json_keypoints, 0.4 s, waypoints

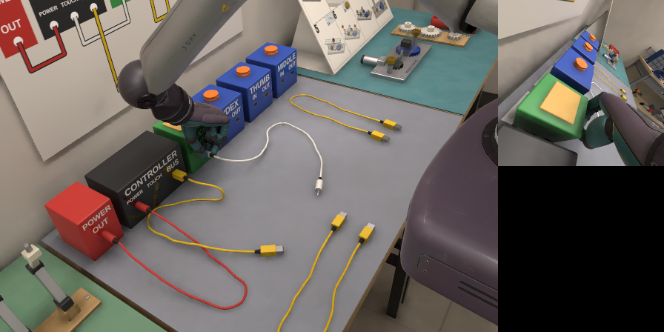R 610 3 849, -2 1 -100, 0 -100 -1, 5, tips 14 37 124, 24 57 125, 6 57 125, -10 43 56, -22 42 51. Base. Camera 43 451 1394, 55 -54 -64, -75 -66 -8
{"arm": {"points": [613.0, 2.1, 968.8, 610.3, 16.1, 849.0, 610.4, -9.3, 848.7], "thumb": [14.3, 36.7, 123.8], "index": [23.6, 57.4, 125.2], "middle": [6.4, 56.9, 125.3], "ring": [-10.1, 43.1, 55.6], "little": [-21.8, 41.7, 50.6]}, "base": [0.0, 0.0, 0.000]}

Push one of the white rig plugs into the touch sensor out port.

{"arm": {"points": [618.6, 4.5, 970.7, 616.5, 16.0, 850.9, 616.6, -4.0, 850.6], "thumb": [17.0, 56.7, 115.8], "index": [21.4, 47.0, 121.1], "middle": [6.0, 46.7, 120.2], "ring": [-10.2, 43.4, 55.4], "little": [-21.4, 41.7, 50.5]}, "base": [0.1, 0.0, 0.000]}
